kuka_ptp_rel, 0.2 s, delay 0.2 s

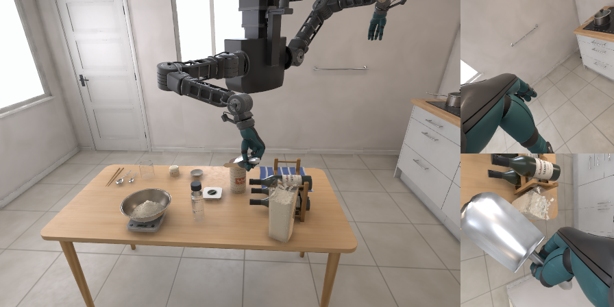R joints 85 91 -96 110 78 -58 -69, 476 -518 430, 33 -59 -74, 22 81 -55, 0, tips 17 50 120, 20 56 126, 6 45 120, -10 43 56. L joints 1 140 6 92 111 -115 128, 377 529 801, 6 -1 -100, 61 -79 4, 96, tips 15 12 123, 21 -106 124, 4 -106 125, -13 -107 122. Torso joints 652. Base. Camera 1087 -1088 889, -70 56 -44, 64 77 -2

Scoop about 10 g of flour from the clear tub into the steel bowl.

R: PTP_REL {A1 -0.51, A2 -2.04, A3 0.05, A4 0.21, A5 -5.63, A6 -0.76, A7 9.20}
